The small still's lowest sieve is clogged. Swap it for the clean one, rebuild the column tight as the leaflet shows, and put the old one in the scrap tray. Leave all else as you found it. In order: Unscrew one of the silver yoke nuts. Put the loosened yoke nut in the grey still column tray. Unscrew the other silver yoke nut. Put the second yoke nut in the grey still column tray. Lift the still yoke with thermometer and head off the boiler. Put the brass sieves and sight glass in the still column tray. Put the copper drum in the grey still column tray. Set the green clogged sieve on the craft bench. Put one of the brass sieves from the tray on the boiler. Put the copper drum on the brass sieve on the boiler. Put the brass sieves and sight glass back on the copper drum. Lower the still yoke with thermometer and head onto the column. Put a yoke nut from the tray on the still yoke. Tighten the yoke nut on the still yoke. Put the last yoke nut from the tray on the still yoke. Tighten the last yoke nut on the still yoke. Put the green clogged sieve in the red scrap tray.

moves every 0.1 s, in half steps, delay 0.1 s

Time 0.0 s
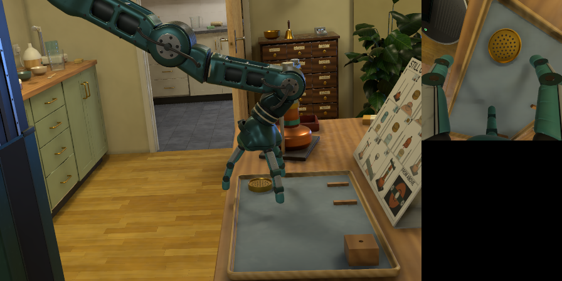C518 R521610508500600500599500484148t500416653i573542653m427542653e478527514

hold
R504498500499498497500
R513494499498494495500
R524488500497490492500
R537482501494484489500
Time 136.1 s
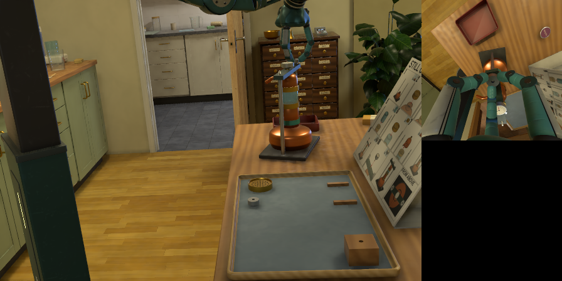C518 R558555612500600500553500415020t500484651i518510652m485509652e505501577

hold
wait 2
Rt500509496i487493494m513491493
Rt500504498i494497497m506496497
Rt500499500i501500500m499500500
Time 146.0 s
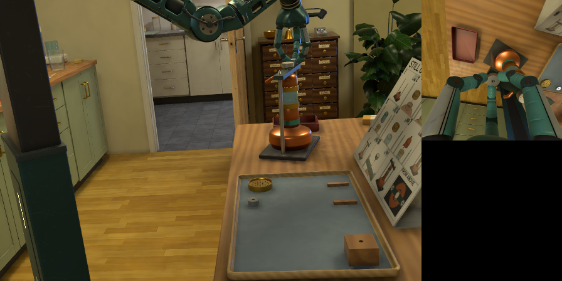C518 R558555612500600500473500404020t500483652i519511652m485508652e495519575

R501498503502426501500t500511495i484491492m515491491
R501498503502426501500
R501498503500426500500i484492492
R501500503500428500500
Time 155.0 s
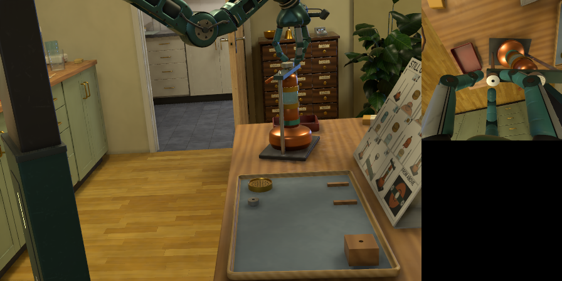C518 R558555613500600501421500439033t500475652i521512653m478513652e490525578

Rt500504500i500500501m504498500
Rt500504500i501500500m504498500
Rm504498500
Rt500504500m504498500
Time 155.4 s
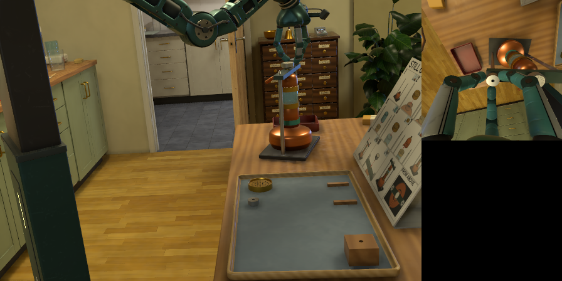C518 R558555613500600500421500439025t500480652i520512653m483510652e490525578

Rt500504501m504498500
R500500500498494499500t500499501i499500500m501500500
R500502500498480499500t500503498i494496497m505497497
R501502498500464500500t500507496i488493495m511494494
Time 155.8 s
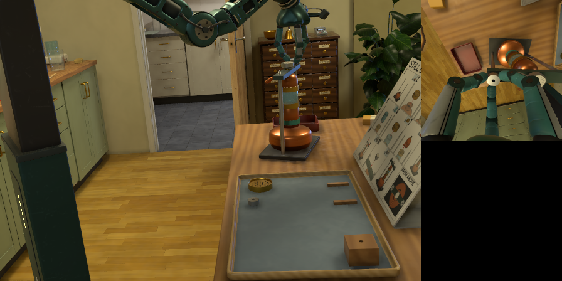C518 R558555613500600500425500434023t500482653i520512652m485509653e490525578

R501500498502446501500t500511494i485491493m514492492
R501500498500432500500t500509496i488493495m512493494
R501500498500426500500t500510495i487492494m513492493
R502498501500426500500t500511495i485491493m515491492
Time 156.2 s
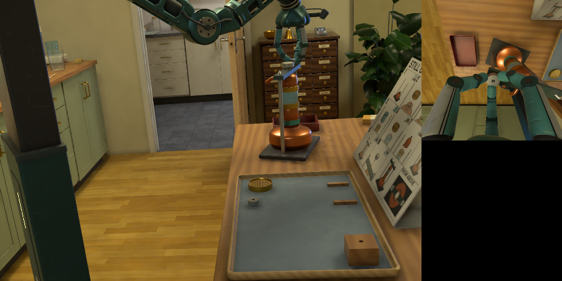C518 R558555613500600499455500411020t500483652i519511652m486508652e493522575

R502498501502426501500
R502500501502428501500
R504498502502426501500i485491492
R504498502500426500500
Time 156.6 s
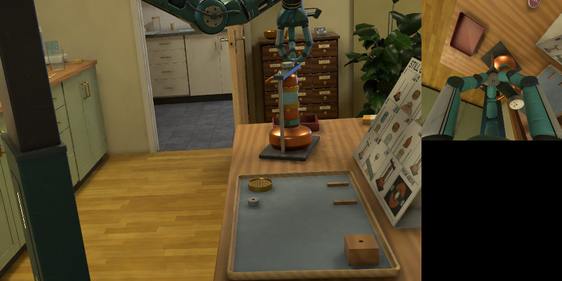C518 R558555612500600500505500400020t500483652i519511652m486508652e499514575

R504498502500426500500
R503498503500432500500
R503498503502446501500
R503498503503462499500
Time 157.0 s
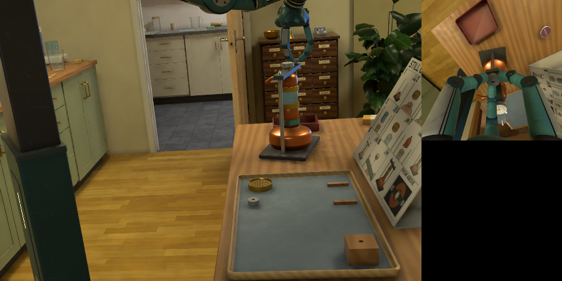C518 R558555612500600500553500415020t500483651i518511652m485508652e505500577

hold
R502498505498494499500
Ri486492493m515490490
hold
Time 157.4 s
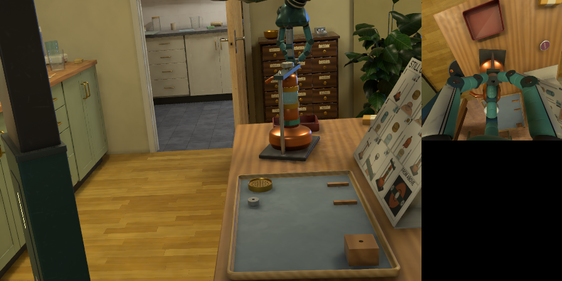C518 R558555612500600500563500422020t500483652i518511652m485508652e506496578

hold
Rt500507497i491495496m509494495
Rt500501500i498499500m502499500
Rt500499500i501500500m499500500
Rt500498500i501501500m499500500
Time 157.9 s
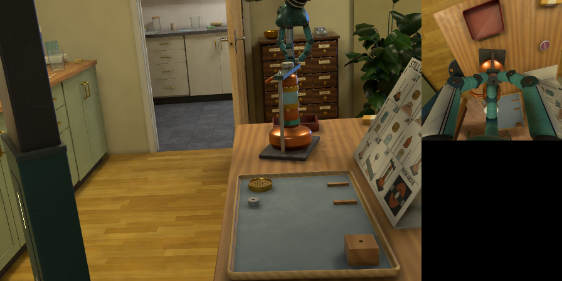C518 R558555612500600500563500422022t500482652i519511652m484509653e506496578

R503500503t500498499i502501499m499500499
Rt500497500i502501500m499500500
Rt500494500i504502500m496502499
Rm495503500
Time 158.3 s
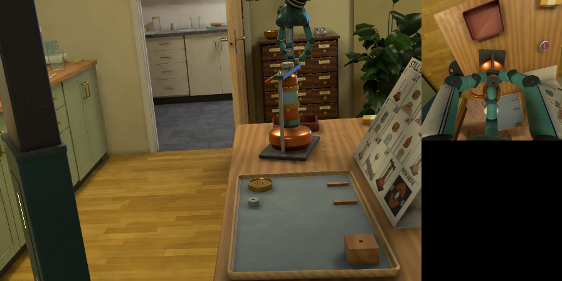C518 R558555613500600500563500422029t500479652i521512652m481511653e507495578

Ri501501500m495503499
Rt500498501m498501500
R500500500500508500500
R500500500500528500500
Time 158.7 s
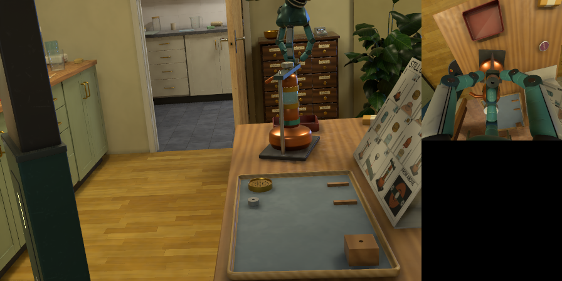C518 R558555613500600500561500421036t500475652i523513652m477513652e506496578

R498502499500554500500
R499502497500582500500i500500501
R500500500500602500500
R500500500500610500500
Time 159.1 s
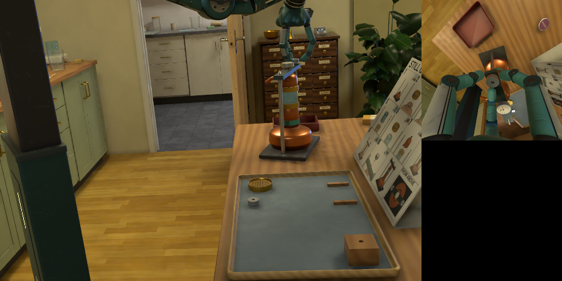C518 R558555612500600500503500400036t500474653i523513653m477513652e500513575

R497500501500612500500
R497500501501610498500
R498500504501602498500
R499500502500582500500
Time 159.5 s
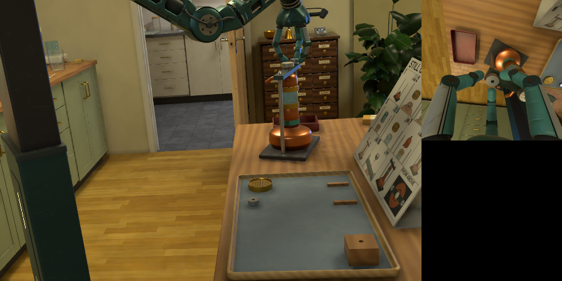C518 R558555612500600500439500421036t500474653i523513653m477513652e491524576

R501500503500556500500
R502500501500528500500
hold
hold
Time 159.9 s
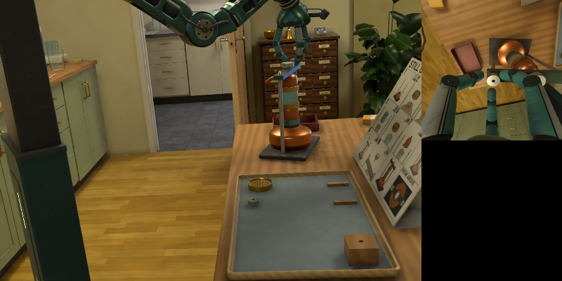C518 R558555613500600501421500439036t500474653i523513653m477513652e490525578

hold
Rt500505500i495497500m503498500
Rm504498500
Rt500506500i495497500m504498500
Rt500506500i499499499m504498500
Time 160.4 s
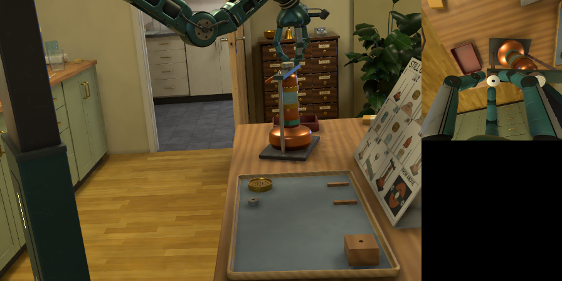C518 R558555613500600500421500439027t500479653i520511653m480511652e490525578

Rt500506500m504498500
Rt500506500m504498500
R497500501500494500500t500500499m504498500
R498500499500482500500t500502499m501500500
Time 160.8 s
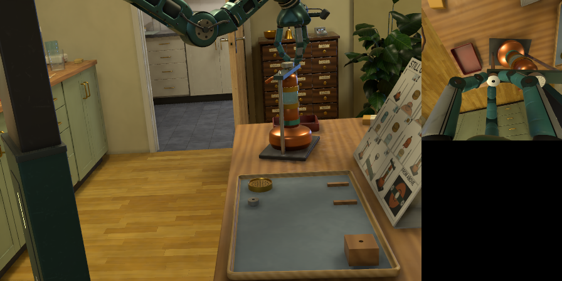C518 R558555613500600500422500437023t500483654i520512653m484509653e490525578

R498502499500464500500t500507497i493496497m505497497
R498500499500444500500t500513495i487492494m511494494
R498500499500432500500t500514494i485491493m513493493
R498500499500428500500t500512495i487492494m510494495
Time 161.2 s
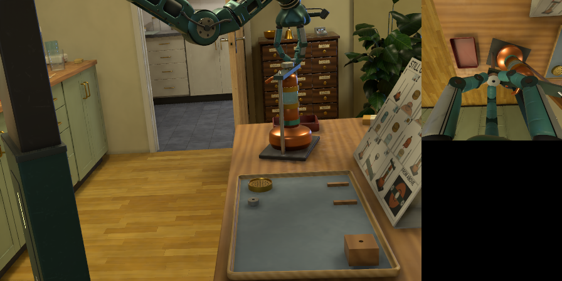C518 R558555613500600500455500411020t500484653i519511652m485509652e492523576

R498498499500426500500t500513494i485491493m512493494
R501498498500426500500t500512494i486491493m511494494
R501500498500426500500i485491493m512493494
R501500498502428501500t500514494i484490492m514492493
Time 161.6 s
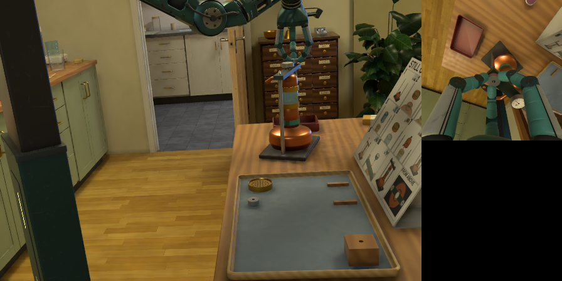C518 R558555613501600500506500400020t500485653i519511652m485509652e498516575

R501498498502428501500t500514493i483490491m515492492
R502500501500428500500i483489491
R502500501500432500500
R502500501500446500500
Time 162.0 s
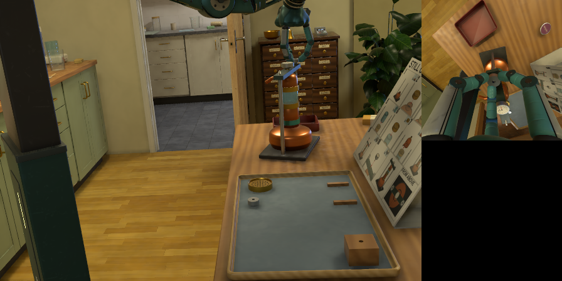C518 R557555612500600501548500412020t500485652i519511652m485509652e504504576

R503500503500462500500
R503500503
R503500503498494499500
hold
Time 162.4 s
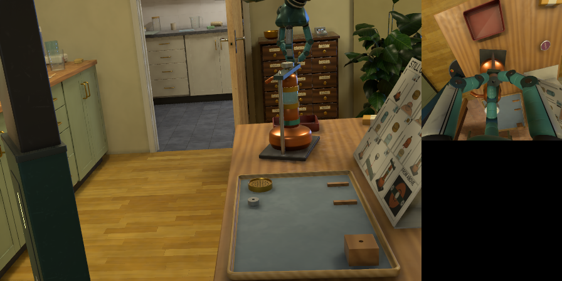C518 R557555612499600500563501422020t500485652i519511652m485509652e506496578

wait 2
Rt500508496i490494495m510495495
Rt500501499i498499499m502499499
Rt500499500i501500500m499500500
Rt500499500i501501500m499501500
Rt500498500i502501500m499501500
R502500501t500497500i502501500m499501500
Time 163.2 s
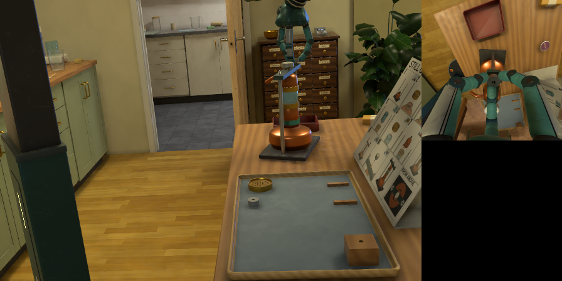C518 R557555613500600500563500422024t500483653i520512652m482510653e506496578

Rt500491500i505503500m495503500
Ri503502500m495503499
Ri501501500
Ri498499500m499501500
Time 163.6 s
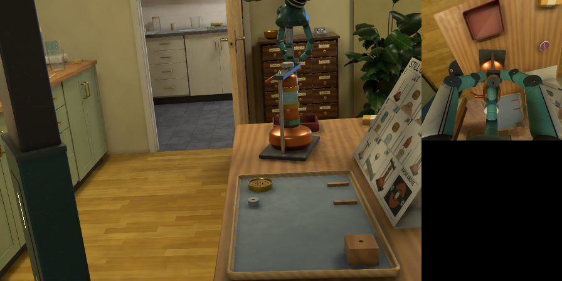C518 R558555613500600500563500422036t500475653i524514652m478513652e506496578

R500500500500508500500
R500500500500528500500
R500500500500554500500
R501502498500584500500
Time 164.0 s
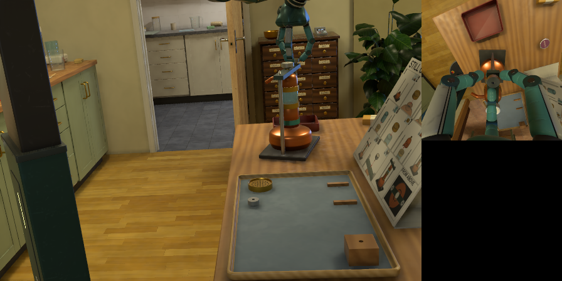C518 R558555613500600500546500411035t500474653i522513652m477513652e504504577

R500502500501602498500
R498502499500610500500
R499500502500610500500
R499500502500610500500
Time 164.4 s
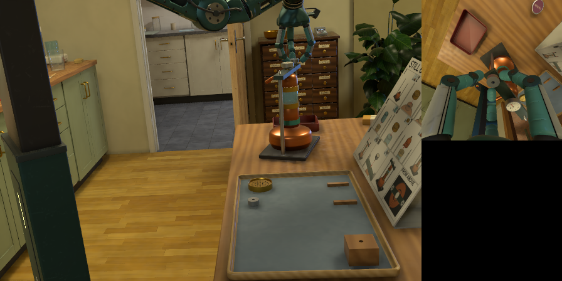C518 R558555612500600500472500404035t500474653i522513652m477513652e495520575

R498500504501602498500
R499500502501582498500
R501500503500556500500
R500500500500528500500
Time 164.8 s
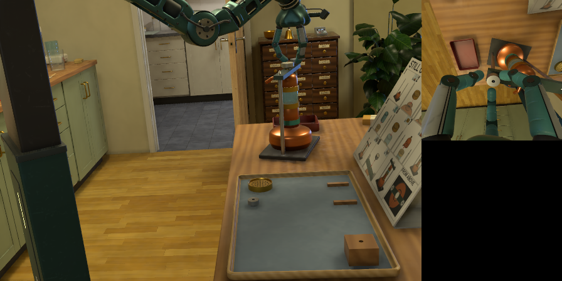C518 R558555613500600501423501436035t500474653i522513652m477513652e490525578

R500500500
hold
hold
Rt500505500i496498500m504498500
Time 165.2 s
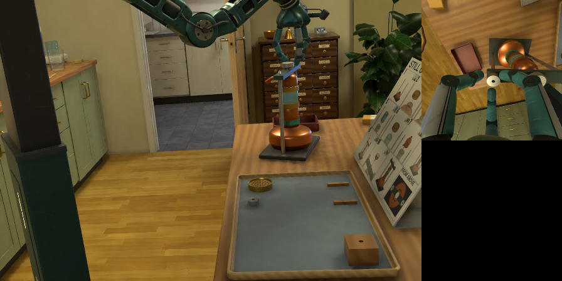C518 R558555613500600500421501439035t500474653i522513652m477513652e489526578

hold
Rt500505500i496498500m504498500
Rt500505500i501500500m504498500
Rt500505500m504498500
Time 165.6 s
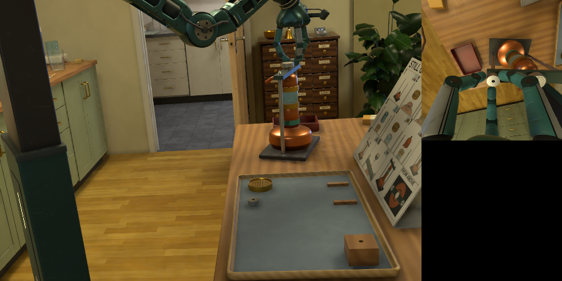C518 R558555613500600500421501439026t500480653i520512653m481511652e489525578

Rt500505500i501500500m504498500
Rt500501500m504497500
Rm505497500
R498500499500494500500t500504498i496498498m503498498
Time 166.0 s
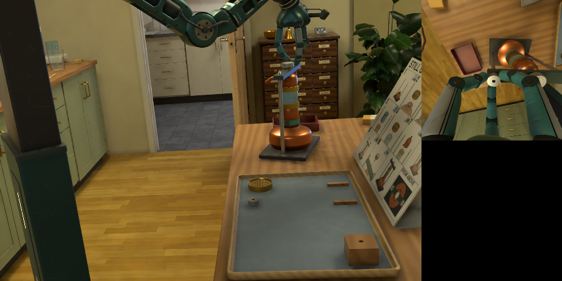C518 R558555613500600500421501439023t500482653i521512653m485509653e489525578

R498500499500480500500t500510496i490494495m508495495
R501500498500464500500t500512495i487492494m510494494
R501500498500446500500
R501498498500432500500t500511495i486491494m511493494
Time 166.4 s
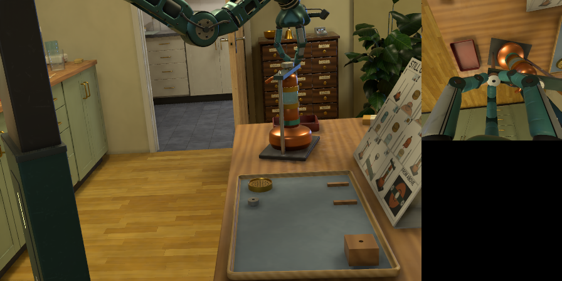C518 R558555613500600500443500418020t500485652i520512652m486508652e491524577

R501498498500428500500t500512494i484490492m513492492
R503498499500426500500t500513493i483490491m514492491
R503498499500426500500
R504498500500426500500t500513494
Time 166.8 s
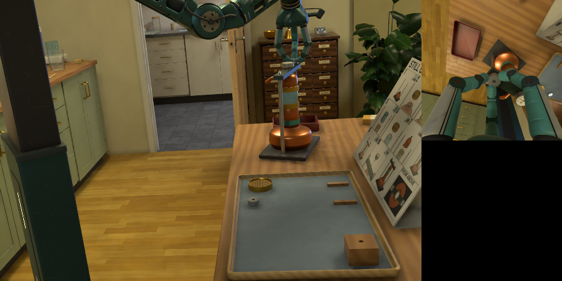C518 R557555613500600500486500401019t500485652i520511652m486508652e496518575

R504498500502426501500t500512494i483490492
R504498500502426501500
R504498500500426500500
R504498500501432498500
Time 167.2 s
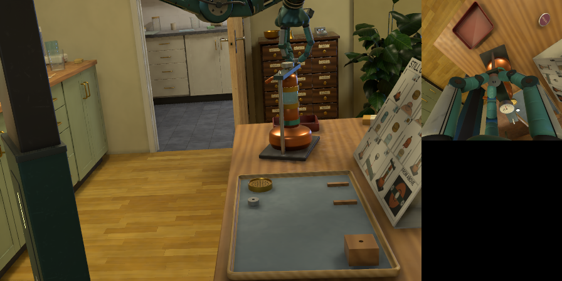C518 R557555612500600500537500407019t500485652i520511652m486508652e502507576

R505498502501444498500
R505498502500462500500
R505498502500480500500
Rm516491492
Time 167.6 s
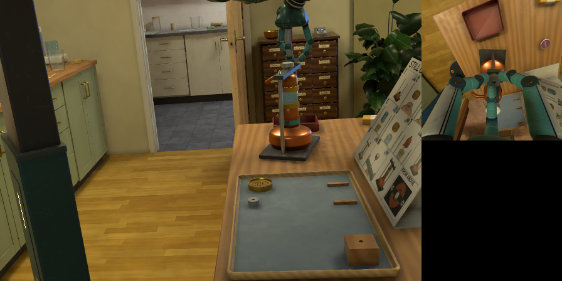C518 R557555612500600500563500422019t500486652i519511652m485509652e506497578

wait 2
Rt500507497i490494496m510495495
Rt500501499i498499499m502499499
Rt500499500i501500500m499500500
Rt500499500i501501500m499501500
R504498502t500498500i502501500m499501500
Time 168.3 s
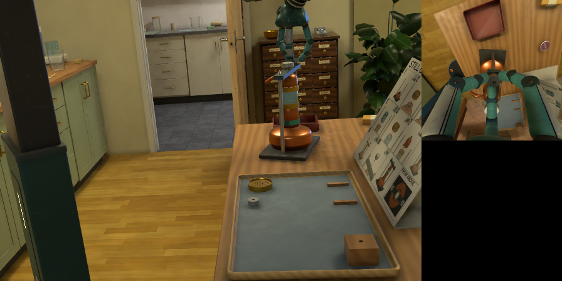C518 R557555612500600500563500423023t500484652i520512652m483510653e506496578

Rt500498500i502501500m499501499
R502500501t500491500i505503500m496502499
Rt500492500i503502500m496503499
Ri501501500m495503500
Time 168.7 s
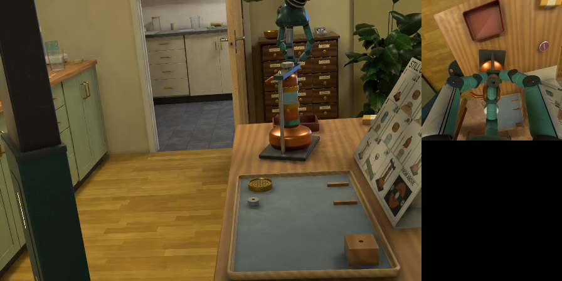C518 R558555613500600500563500422031t500478652i523514652m480512652e506496578

Ri498499500m498501500
R500500500500510500500
R500500500500530500500
R501500498500554500500
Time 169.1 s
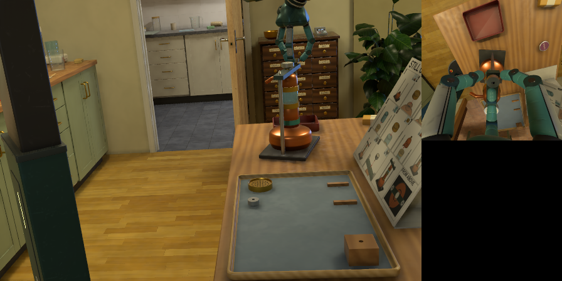C518 R558555613500600500559500419036t500474652i523513652m477513652e505500577

R501500498500582500500
R500502500500602500500
R497502501500610500500
R497500501500610500500
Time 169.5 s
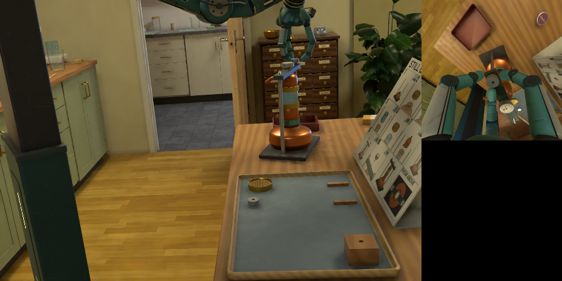C518 R558555612500600500492500400035t500474652i522513652m477513652e497517575

R499500502500610500500
R501500503500602500500
R499500502501582498500
R499500502501556498500
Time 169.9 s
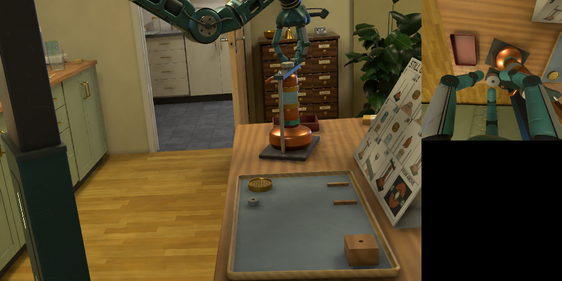C518 R558555613500600500433500426035t500474652i522513652m477513652e490525577

R500500500500526500500
hold
hold
Rt500501500i499499500
